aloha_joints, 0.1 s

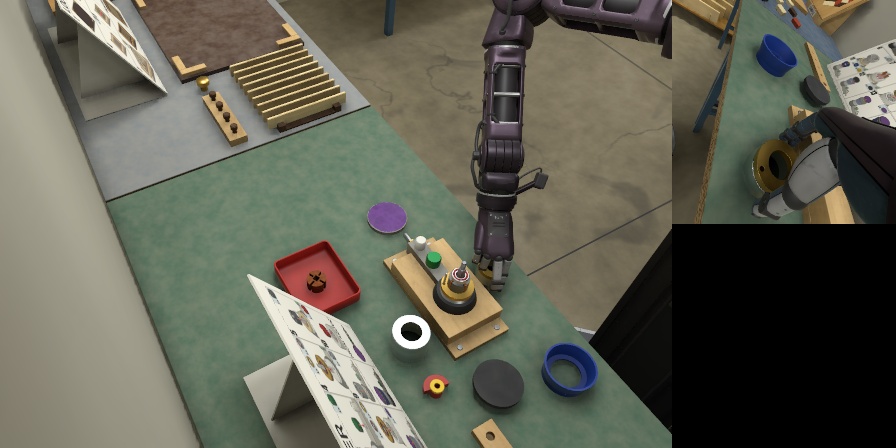R joints 70 72 -119 116 61 -15 -4, 345 -210 27, 0 0 -100, 53 85 0, 67, tips 13 -1 105, 19 79 107, 5 79 105, -8 34 56, -18 33 50. Torso joints 801. Base. Camera 871 156 861, -31 -55 -78, -87 49 0
[1.222, 1.255, -2.073, 2.023, 1.062, -0.266, -0.067, 0.83, 0.013, -0.001, 0.105, 0.019, 0.079, 0.107, 0.005, 0.079, 0.105, -0.008, 0.034, 0.056, -0.018, 0.033, 0.050, 0.801, 0.000, 0.000, 0.000]

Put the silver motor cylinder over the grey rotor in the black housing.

[1.209, 1.248, -2.069, 2.012, 1.051, -0.258, -0.060, 0.84, 0.013, -0.001, 0.105, 0.020, 0.083, 0.105, 0.005, 0.080, 0.105, -0.008, 0.034, 0.056, -0.018, 0.033, 0.051, 0.801, 0.000, 0.000, 0.000]
